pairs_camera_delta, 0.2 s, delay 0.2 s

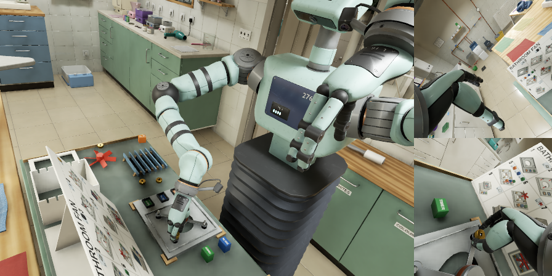R -82 261 739, -14 85 51, -40 42 -81, 13, tips 14 23 104, 14 58 106, 5 38 52. L 131 7 309, -14 85 50, 75 -24 62, 81, tips 13 10 103, 18 -89 104, 3 -90 105. Base. Camera 1512, 14 -85 -51

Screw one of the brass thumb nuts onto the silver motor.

R: position x=-1 y=-1 z=+0 rotation rx=+6.0 ry=-35.8 rz=-21.8 grip=+2 thumb thumb_x=+0 thumb_y=-1 thumb_z=+0 index index_x=+0 index_y=+0 index_z=-1 middle middle_x=+0 middle_y=-1 middle_z=+6 | L: position x=+0 y=+0 z=+0 | base forward=+0 left=+0 turn_left=+0.0
